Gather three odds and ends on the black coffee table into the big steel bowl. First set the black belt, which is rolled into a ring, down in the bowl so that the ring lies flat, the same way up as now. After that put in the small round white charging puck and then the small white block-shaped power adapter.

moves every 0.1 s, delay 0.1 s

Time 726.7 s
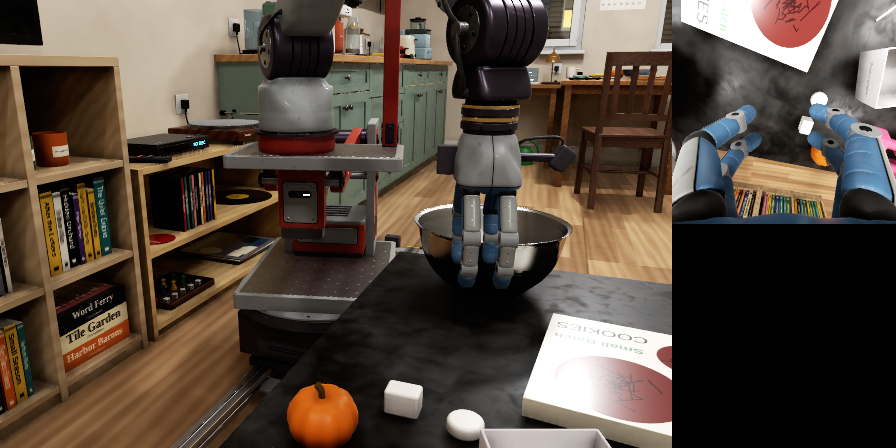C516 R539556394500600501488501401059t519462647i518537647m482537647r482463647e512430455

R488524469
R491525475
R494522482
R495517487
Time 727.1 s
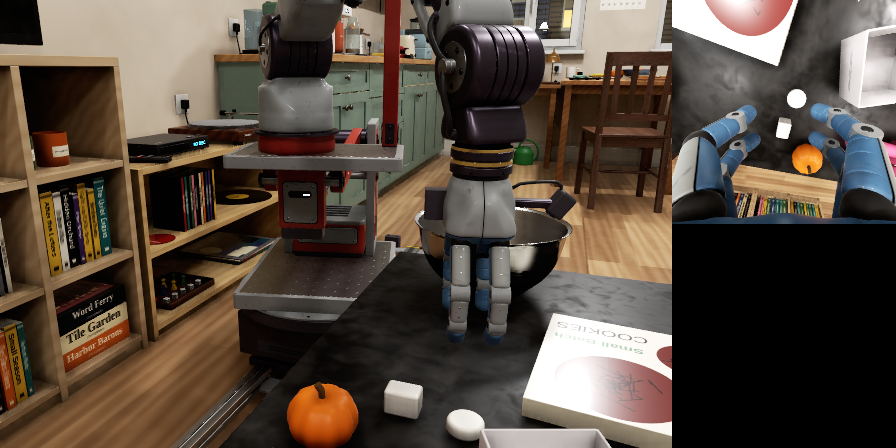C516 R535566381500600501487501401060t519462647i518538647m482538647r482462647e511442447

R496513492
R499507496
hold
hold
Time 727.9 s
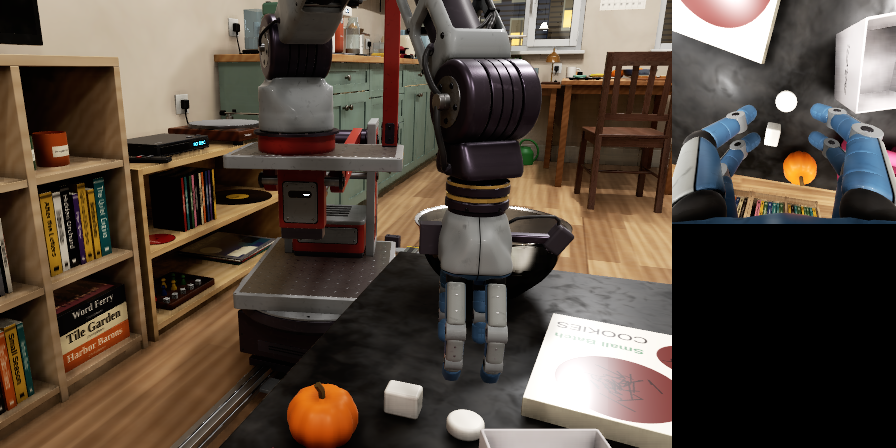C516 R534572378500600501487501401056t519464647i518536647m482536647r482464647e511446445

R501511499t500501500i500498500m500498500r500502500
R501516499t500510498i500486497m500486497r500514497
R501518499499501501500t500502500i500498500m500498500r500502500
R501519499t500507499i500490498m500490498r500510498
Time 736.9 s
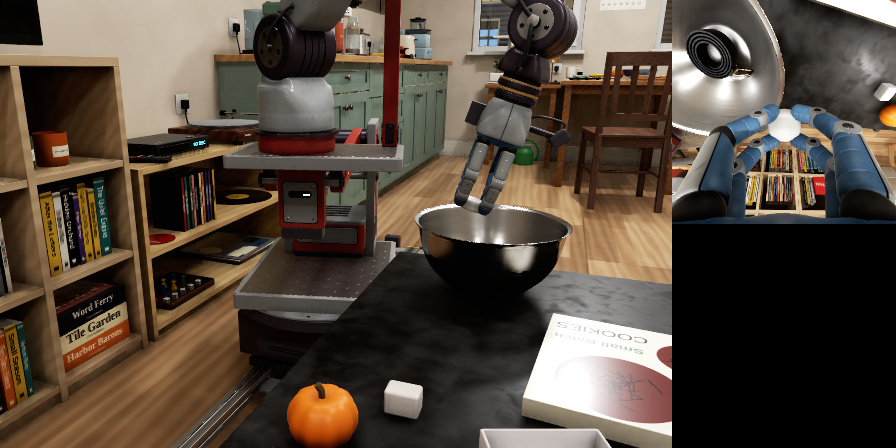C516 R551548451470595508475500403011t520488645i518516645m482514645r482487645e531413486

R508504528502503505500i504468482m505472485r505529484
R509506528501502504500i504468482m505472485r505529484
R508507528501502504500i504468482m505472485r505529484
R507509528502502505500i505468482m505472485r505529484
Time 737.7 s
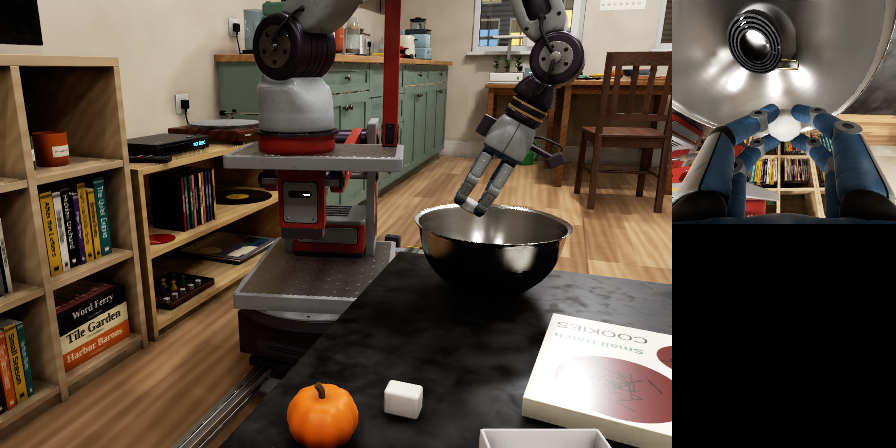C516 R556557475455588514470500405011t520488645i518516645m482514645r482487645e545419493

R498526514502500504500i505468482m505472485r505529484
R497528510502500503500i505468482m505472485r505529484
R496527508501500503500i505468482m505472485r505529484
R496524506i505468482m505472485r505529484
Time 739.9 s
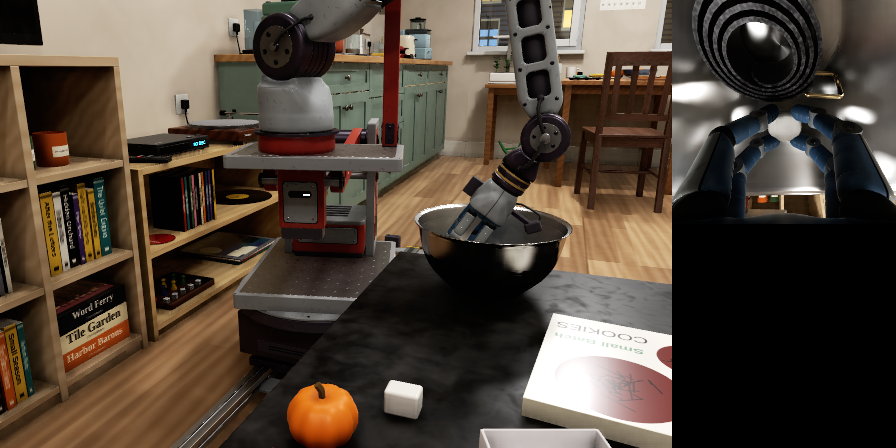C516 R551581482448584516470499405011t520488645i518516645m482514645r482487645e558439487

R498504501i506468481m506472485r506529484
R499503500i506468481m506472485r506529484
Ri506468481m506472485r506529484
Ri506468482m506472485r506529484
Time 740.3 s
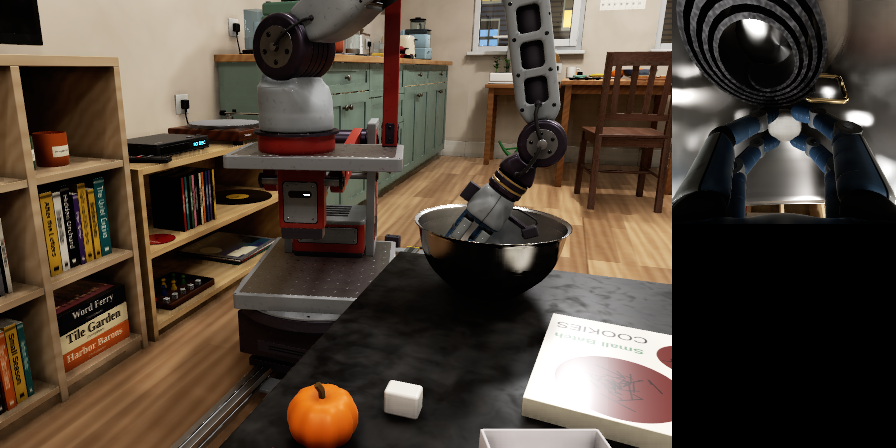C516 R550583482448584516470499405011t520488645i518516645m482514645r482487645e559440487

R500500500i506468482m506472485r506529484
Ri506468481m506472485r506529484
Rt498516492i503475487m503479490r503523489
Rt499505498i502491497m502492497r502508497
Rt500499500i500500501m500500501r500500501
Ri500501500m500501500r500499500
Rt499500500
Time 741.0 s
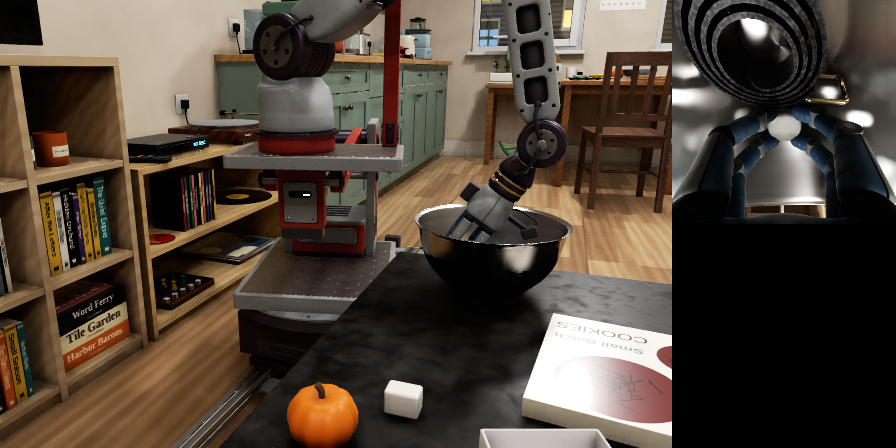C516 R550583482448584516470499405015t520486646i518518646m482516646r482486646e559440487

Rt499500500i500500499m500500499r500500499
Rt499498499i500501499m500502499r500498499
Rt499491500i500506500m500507500r500492500
Rt499486500i500512500m500514501r500486500
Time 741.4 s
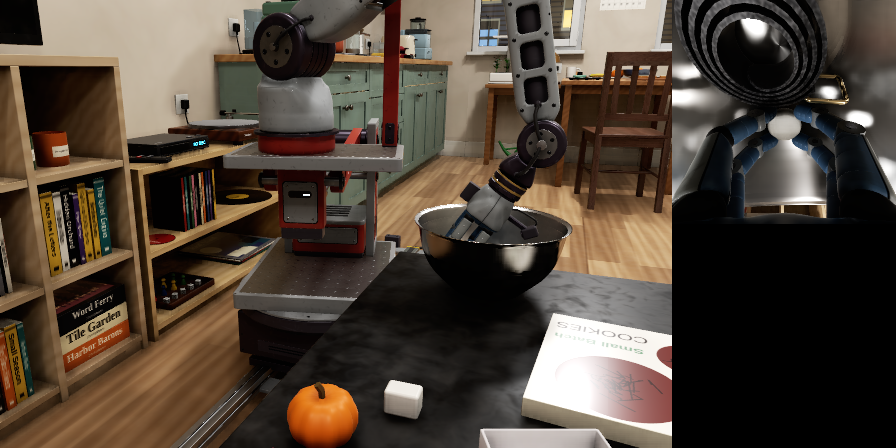C516 R550583482448584516470499405019t520484646i518520645m482518645r482484645e559440487

Rt499487501i500511501r500488501
Rt499494501i500506501m500506501r500493501
Ri500501501r500498501
Rt500501500i500498500
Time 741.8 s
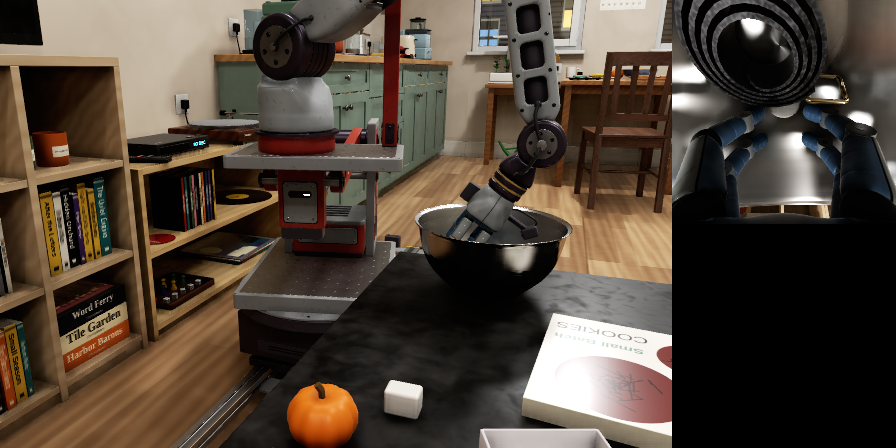C516 R550583482448584516470499405043t518471647i518530646m482529646r482472646e559440487

Ri500498500
Ri500499500
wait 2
R501497500
R503493500
R505490499
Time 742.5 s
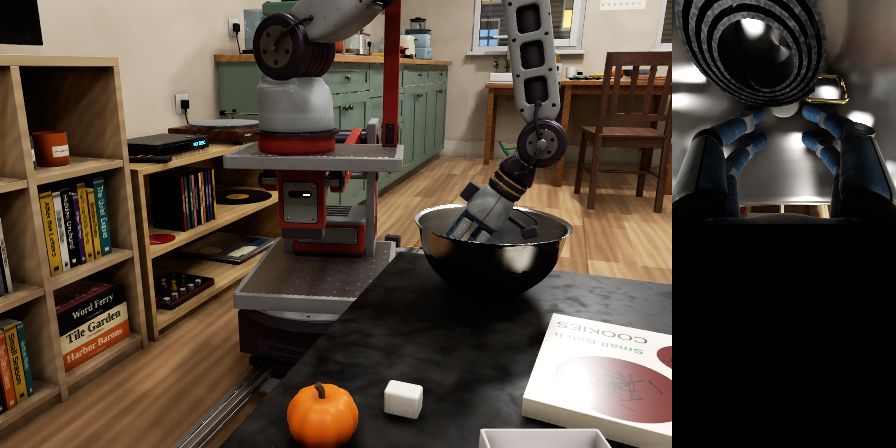C516 R551582482448584516470499405041t519472646i518529646m482529646r482471647e558439487

R505487499501500500500
R506482498
R507479497500501499500
R507478496499502498500
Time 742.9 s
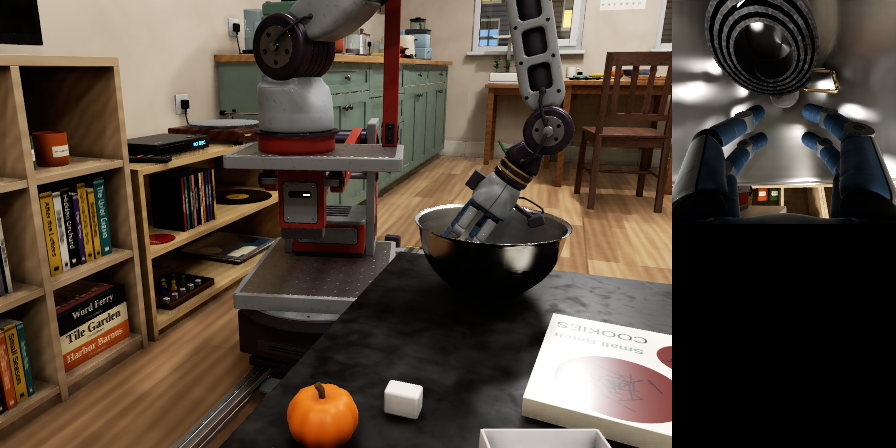C516 R553575481448584516470500405041t519472646i518529646m482529646r482471647e556433489

R506477494499503496500
R504480494499503495500
R503484495498503496500
R502488496498503497500
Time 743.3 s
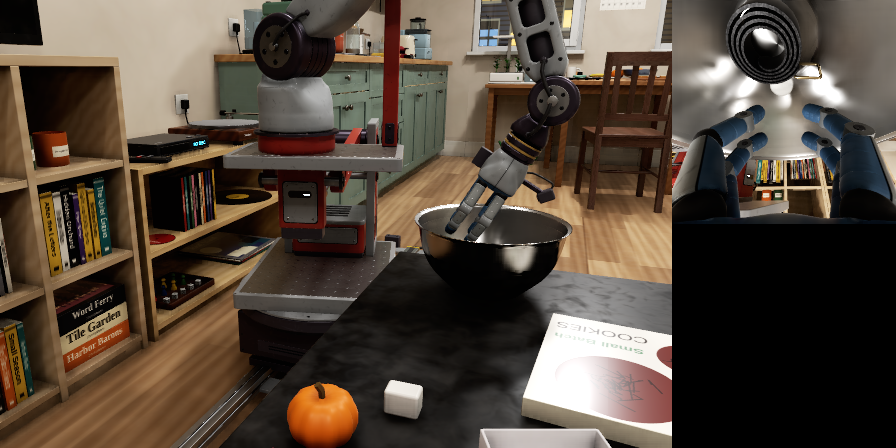C516 R556566479454587517466500406041t519472646i518529646m482529646r482471647e550425491

R501491497499502497500
R500496498
hold
hold
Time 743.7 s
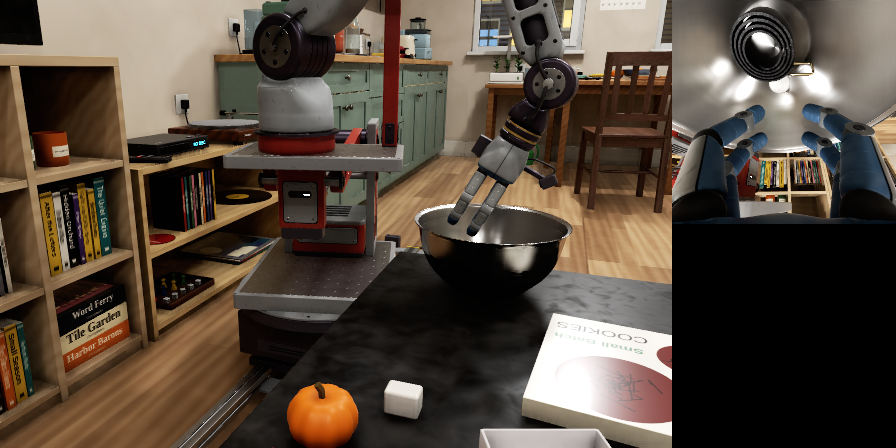C516 R556563478458589517464500407041t519472646i518529646m482529646r482471647e547423491

hold
R499495497499502499500t500496500i500504500m500503500r500496500
R498489492499504497500t500493500i500507500m500507500r500493500
R497482487499506496500t500493500i500507500r500493500
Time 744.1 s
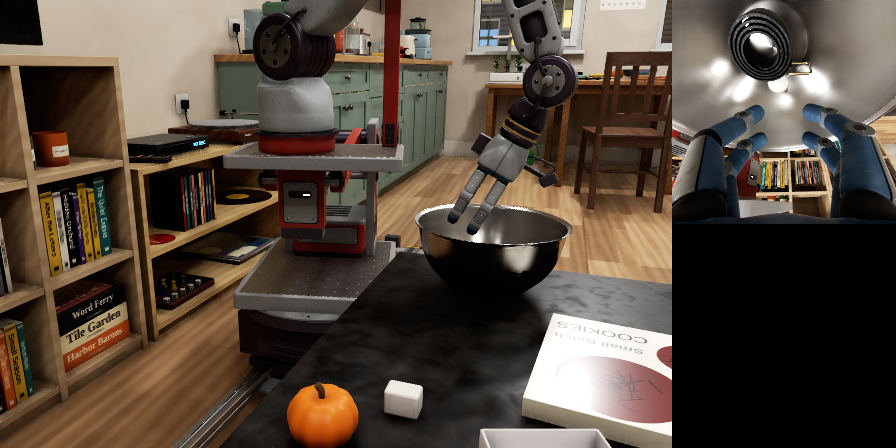C516 R556561476460590517461500408047t519468646i518531646m482531646r482469647e545421491

R495479483498509495500
R492479477496512494500
R490482473496515493500
R488487471496516494500
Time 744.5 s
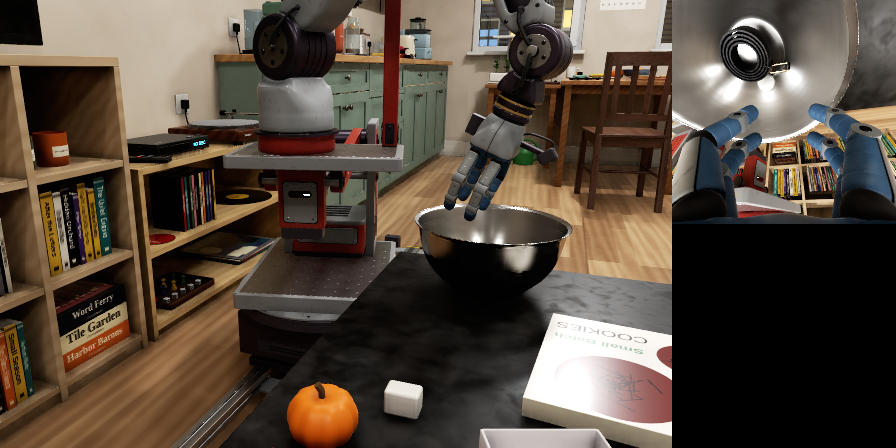C516 R553552467471594519445500416055t519464646i518536646m482536646r482464647e534413488

R486492470496516495500
R486495471496517495500
R487495470495517496500
R488496470495517497500
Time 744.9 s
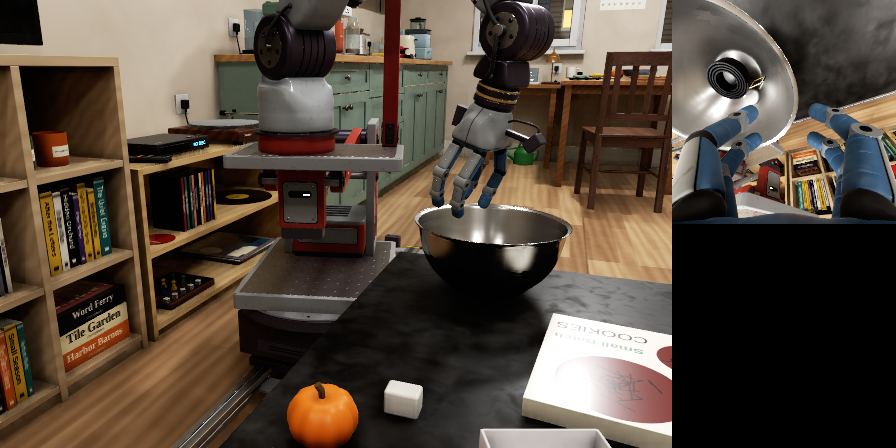C516 R547550454483597519426500433055t519464646i518536646m482536646r482464647e524411483

R487498470496517497500
R487499470496517497500
R486500470496518497500
R486501469495518498500
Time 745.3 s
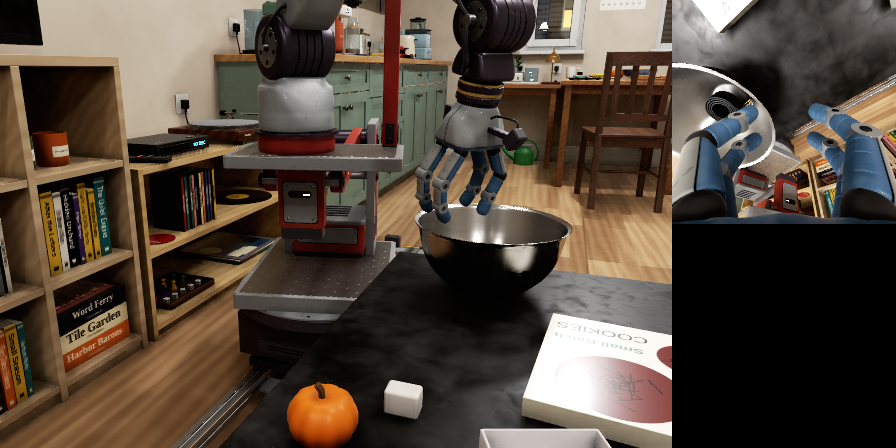C516 R542549440492598516411501455055t519464646i518536646m482536646r482464647e517411477

R486502468495517499500
R486502469495517499500
R486503469495517499500
R486505468495517499500
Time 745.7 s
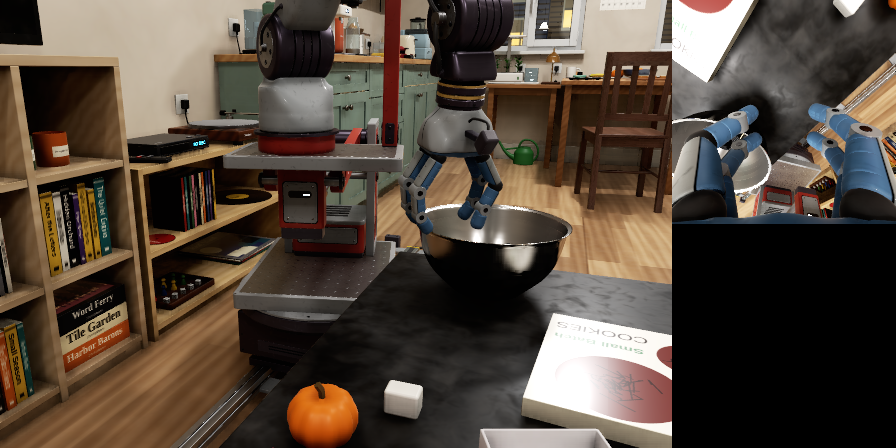C516 R536550426498599510402500480055t519464646i518536646m482536646r482464647e511413472

R485508468496518499500
R484509466496518500500
R484511465496517500500
R485514465496517500500
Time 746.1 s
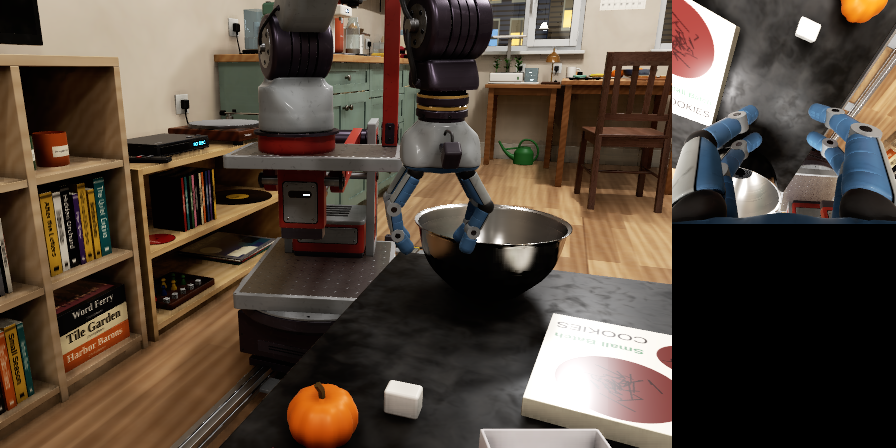C516 R529554411501600505400500506055t519464646i518536646m482536646r482464647e507418464

R485518466497516501500
R486525469497514501500
R488530472498512501500
R490529478498509500500
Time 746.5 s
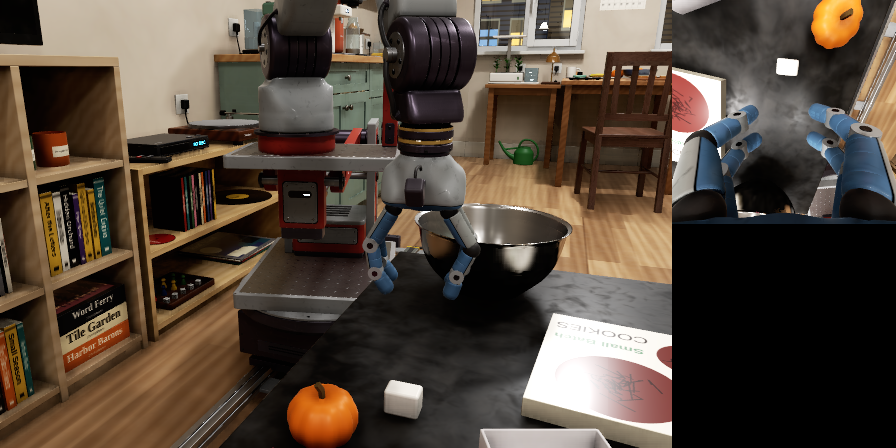C516 R523564398500600502404500528055t519464646i518536646m482536646r482464647e505429454

R493525483499507500500
R495519488499505500500
R496514492499503500500
R498506495
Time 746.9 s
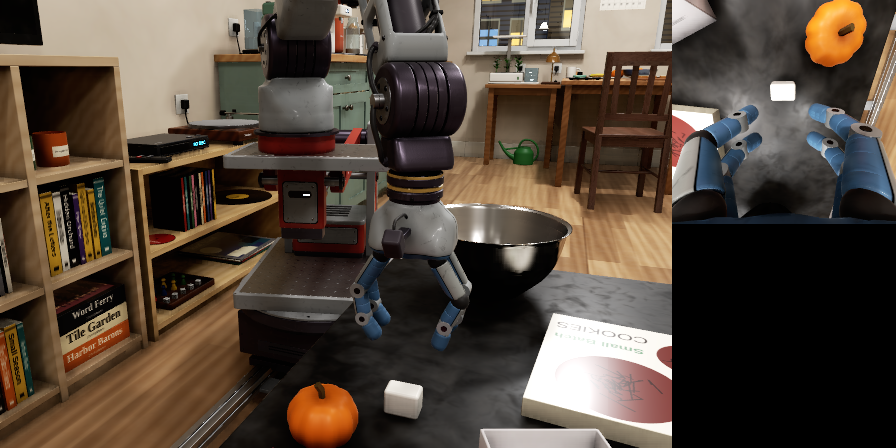C516 R520573392501600500407500536055t519464646i518536646m482536646r482464647e504436448

hold
R500500500
hold
Rt500502500i500498500m500499500r500502500
R500502500t500504500i500495500m500495500r500505500
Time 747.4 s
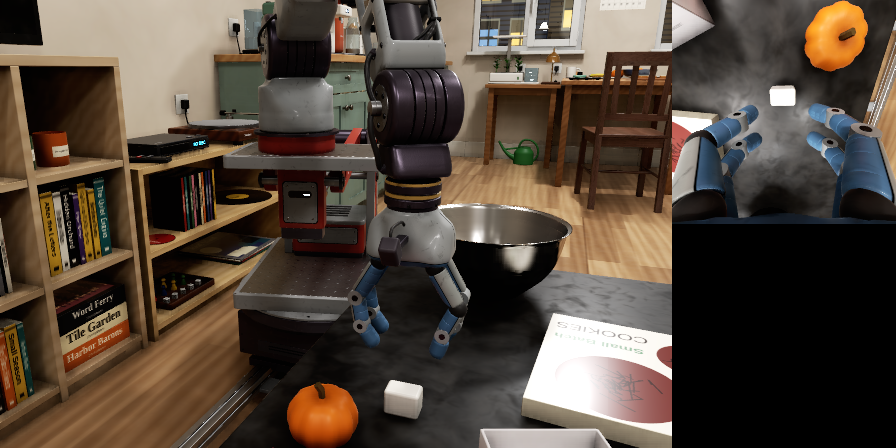C516 R520574391500600500407500536055t519464646i518536646m482536646r482465647e504437448

R500506500t500511498i500485497m500485497r500516497
R500510500t500502500i500497500m500497500r500503500
R500512500t500497501i500504501m500504501r500496501
R500515499r500492501
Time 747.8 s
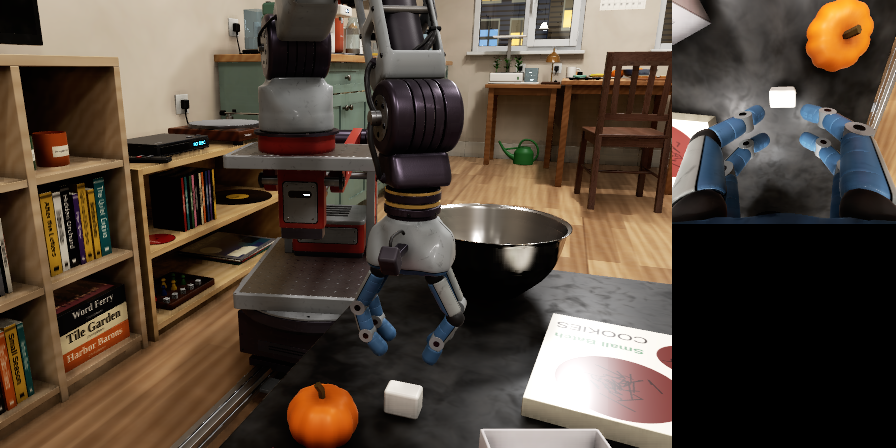C516 R520577391500600500407500536044t519469646i518529646m482530646r482471646e504440446

R500518499t500497500
R499519499r500498500
R499519500500501501500
R500516500
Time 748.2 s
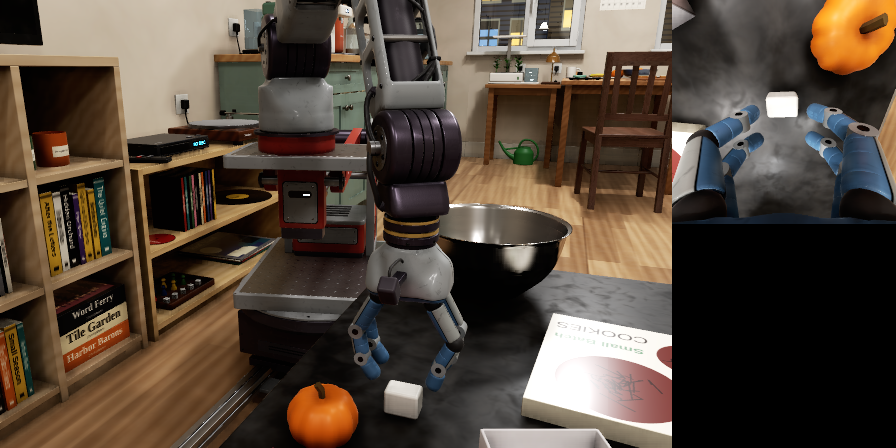C516 R520585391500600500407500536052t519466646i518534647m482534647r482466647e505446443

R500513500
R500510500
R500508500
hold
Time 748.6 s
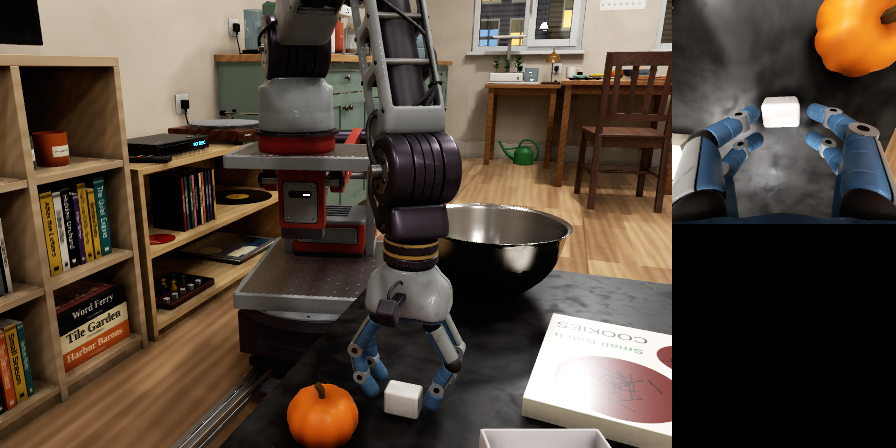C516 R520590391500600500407499537052t519466646i518534647m482534647r482466647e506449442

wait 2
Rt500503500i500496500m500496500r500504500
Rt500505500i500494500m500495500r500505500
Rm500495500r500505500
Rt500505500i500494500m500495500r500505500
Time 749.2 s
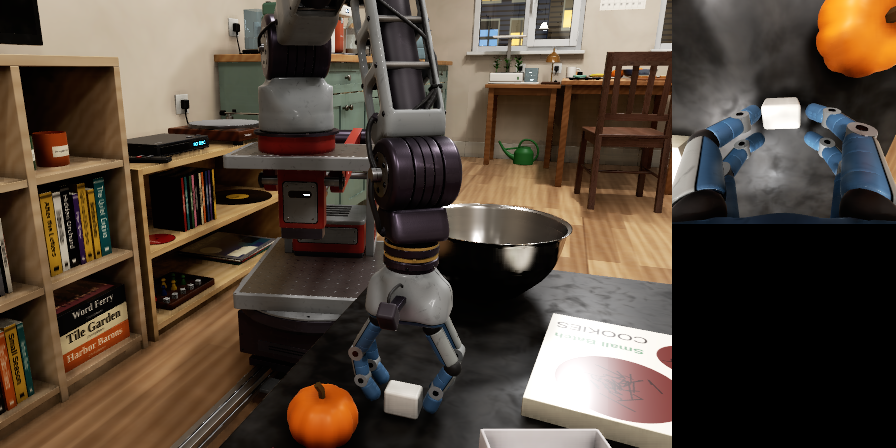C516 R520590391500600500407500537045t519469646i518530647m482531647r482470647e506449442

Rt500505500i500494500m500494500r500505500
Rt500505500i500494500m500494500r500505500
Rt500499500i500499500m500494500r500505500
Rt500499500m500494500r500505500
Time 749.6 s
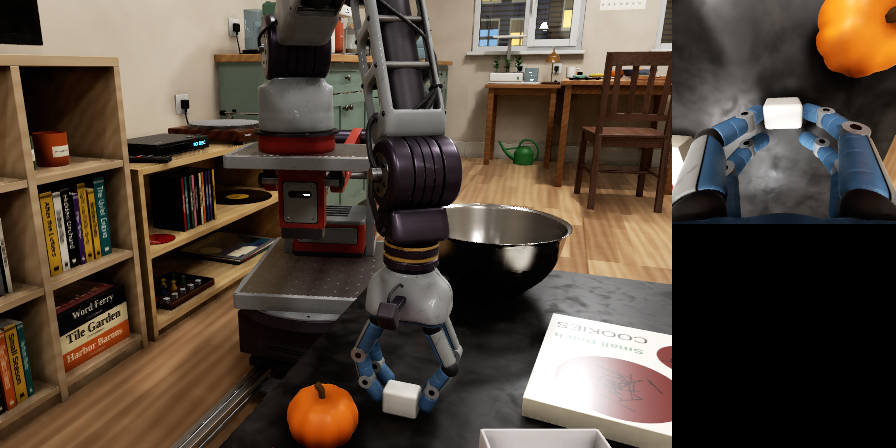C516 R520590391500600500407500537037t519473647i518526647m482524647r482475647e506449442

Rm500494500r500505500
Ri500499499m500494500r500505500
Rm500494500r500505500
Rm500494500r500505500
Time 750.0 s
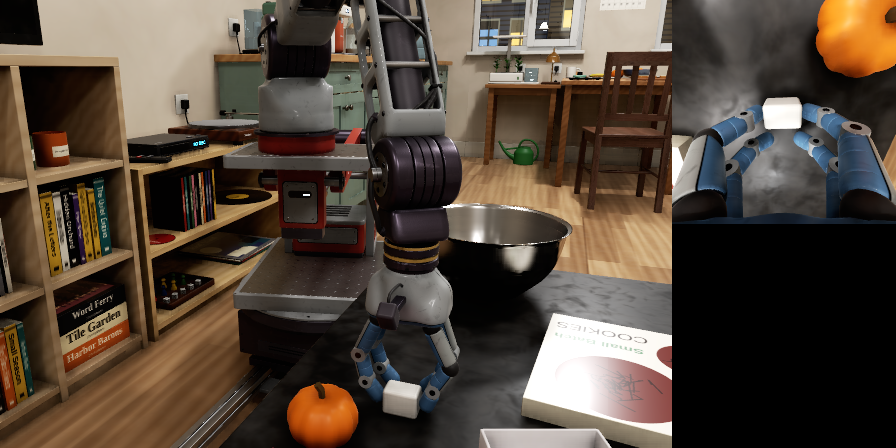C516 R520590391500600500407500537038t519472647i518526647m482517647r482481647e506449442

Rm500494500r500505500
Rm500494500r500505500
Rm500494500r500505500
Rm500494500r500505500
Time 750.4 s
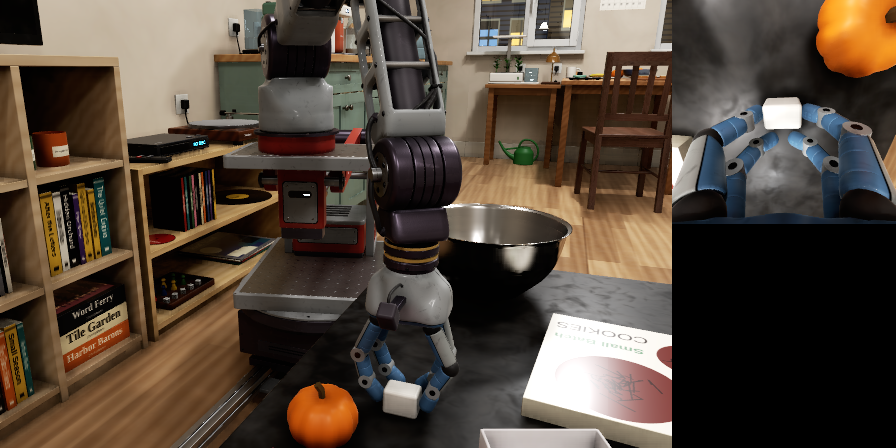C516 R520590391500600500407500537038t519472647i518526647m482511647r482487647e506449442

Rm500494500r500505500
Rr500506500
Rr500506500
Rt500508498i500489497m500489494r500510495
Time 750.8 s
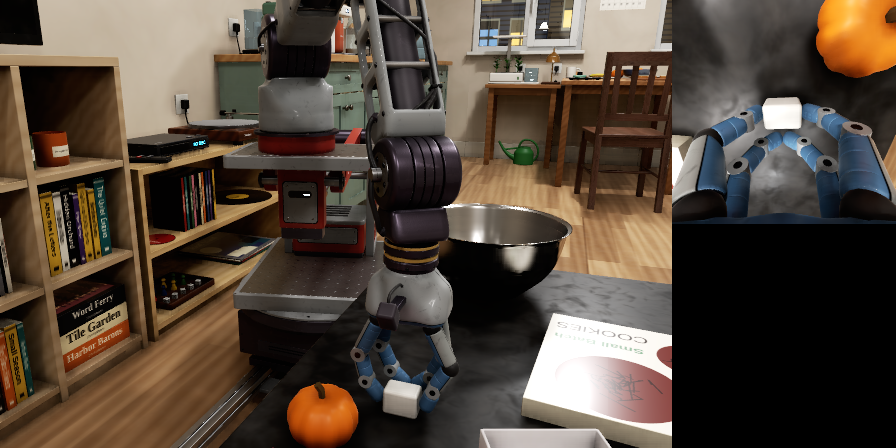C516 R520590391500600500407500537038t519472647i518526647m482506648r482492647e506449442

Rt500522492i500470488m500471481r500527482
Rt500533485i500456476m500458466r500540468
Rt500535483i500453472m500457463r500542465
Rm500457463
Ri500453472
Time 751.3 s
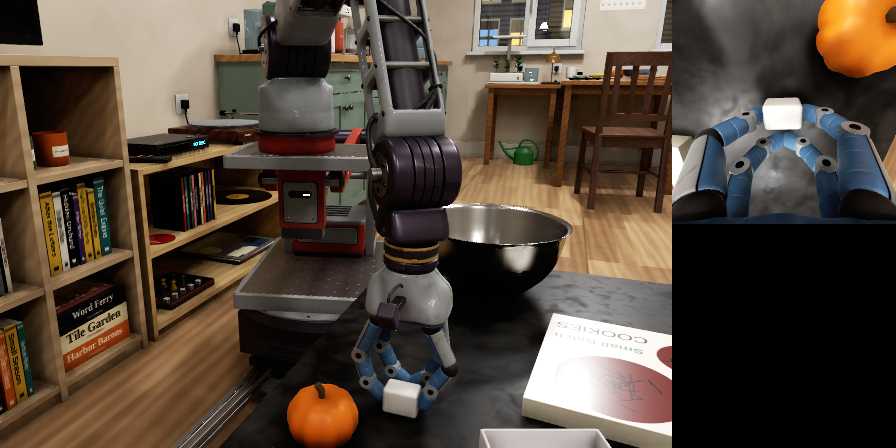C516 R520590391500600500407500537033t519475645i518524646m482503646r482494645e506449442

hold
Rr500542466
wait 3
R500499500
R500498500
R500496500
R500495500
R500494500499499500500
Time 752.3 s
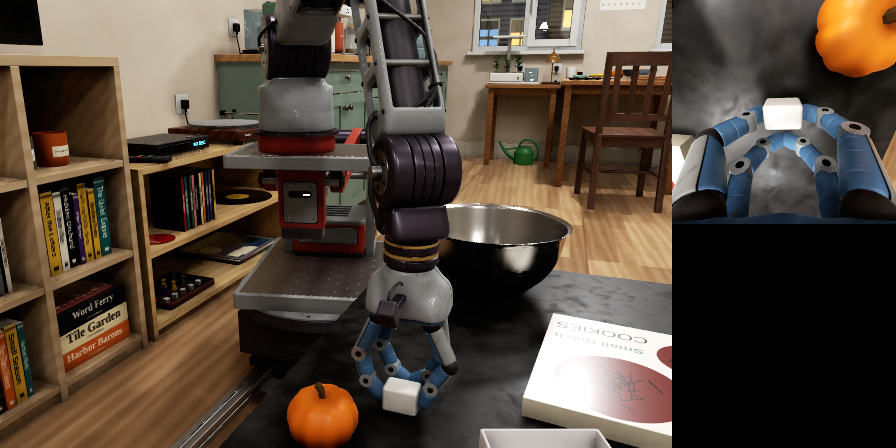C516 R520589391500600500407500537033t519475645i518524646m482503646r482494645e506448442

R500493501
R501492500
R501493500
R500493500
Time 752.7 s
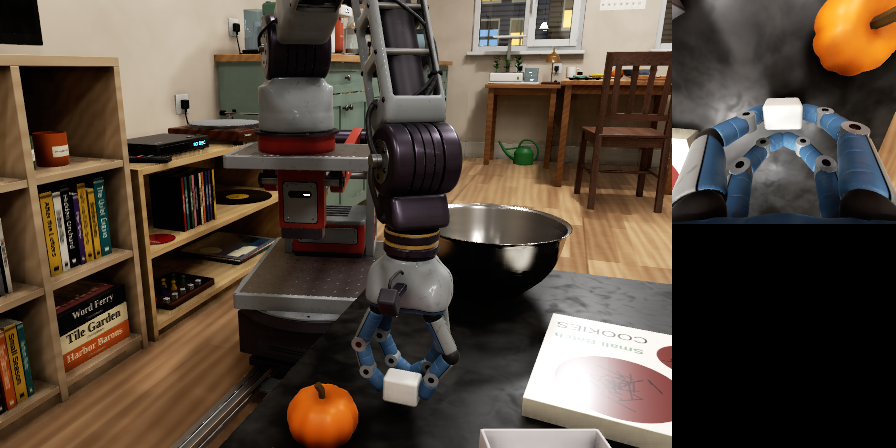C516 R520586391500600499407500536033t519475645i518524646m482503646r482494645e506446444

R500493501
R500493500
R500495500
R500496500
